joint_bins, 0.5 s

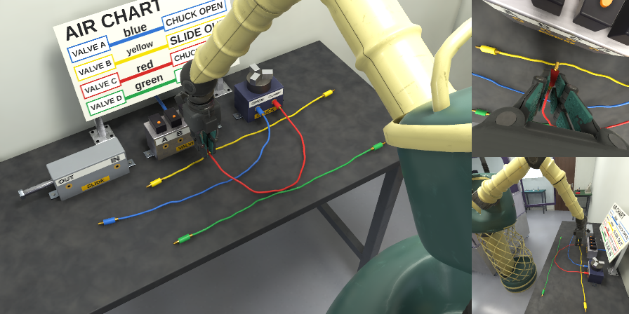R joints 120 18 7 90 -28 -33 27, 800 -334 79, 0 0 -100, -25 -97 0, 12. Torso joints 779. Base. Camera 60 306 1131, 46 -47 -75, -73 -69 -2

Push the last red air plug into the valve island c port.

116 131 130 111 132 124 125 0 128 128 128 128
